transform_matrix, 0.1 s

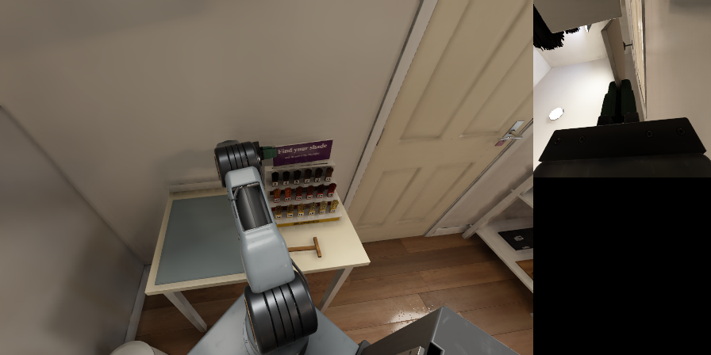R 433 -416 260, -65 -76 6, 76 -65 0, 4. Base. Head -48 44. Camera -5 106 784, 48 -53 -70, -74 -67 0
matrix: -0.038 0.762 -0.646 0.433 -0.052 -0.648 -0.760 -0.416 -0.998 0.004 0.064 0.260; gripper: 0.004
base: 0.000 0.000 0.000
head: -0.835 0.773

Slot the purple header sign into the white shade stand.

matrix: -0.039 0.762 -0.646 0.434 -0.064 -0.647 -0.759 -0.415 -0.997 0.012 0.074 0.256; gripper: 0.000
